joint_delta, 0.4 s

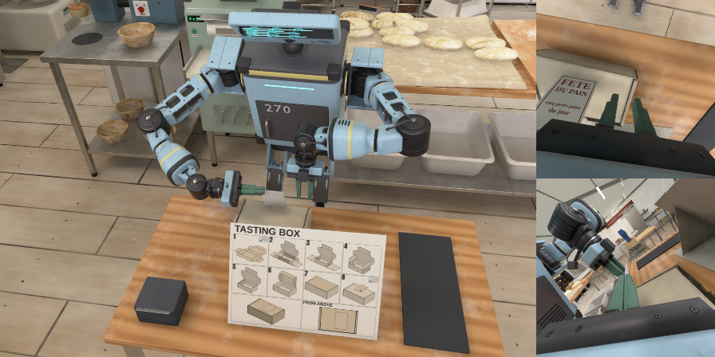R joints 81 45 -88 98 -5 42 -89, 438 -33 187, -9 100 2, 90 9 -42, 0. L joints 110 32 -97 124 78 -84 93, 391 100 152, 14 0 -99, 0 100 0, 26. Torso joints 460. Base. Camera 1493 292 1164, -74 -21 -64, -24 97 -4

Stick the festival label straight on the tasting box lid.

R492463489421511541473500 L466342485382473512546500
